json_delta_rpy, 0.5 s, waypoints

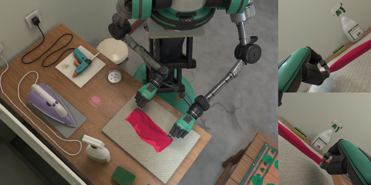R 382 -215 52, 47 -50 -72, 58 -44 69, 0, tips 15 43 124, 16 56 124, 7 45 63, -10 43 56, -22 42 51. L 535 -80 53, 48 -50 -73, -48 54 -69, 0, tips 17 -41 123, 19 -54 124, 7 -45 63, -10 -43 56, -22 -42 51. Camera 880 -322 1260, -44 8 -90, 9 99 5

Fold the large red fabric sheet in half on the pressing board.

{"right": {"position": {"x": -19.6, "y": 20.7, "z": -11.1}, "rotation": {"roll": 0.2, "pitch": 0.2, "yaw": 0.0}, "thumb": {"thumb_x": 2.9, "thumb_y": 20.3, "thumb_z": -8.7}, "index": {"index_x": 2.6, "index_y": -15.4, "index_z": -6.1}, "middle": {"middle_x": 0.0, "middle_y": 0.0, "middle_z": -0.2}, "ring": {"ring_x": -0.1, "ring_y": -0.3, "ring_z": 0.1}, "little": {"little_x": 0.4, "little_y": -0.1, "little_z": 0.2}}, "left": {"position": {"x": -20.2, "y": 20.9, "z": -11.2}, "rotation": {"roll": 0.3, "pitch": 0.3, "yaw": 0.0}, "thumb": {"thumb_x": 0.3, "thumb_y": -13.4, "thumb_z": -5.4}, "index": {"index_x": 0.0, "index_y": 13.7, "index_z": -6.5}, "middle": {"middle_x": -0.1, "middle_y": 0.7, "middle_z": 0.6}, "ring": {"ring_x": -0.1, "ring_y": 0.8, "ring_z": 0.6}, "little": {"little_x": 0.7, "little_y": 0.9, "little_z": 0.7}}}
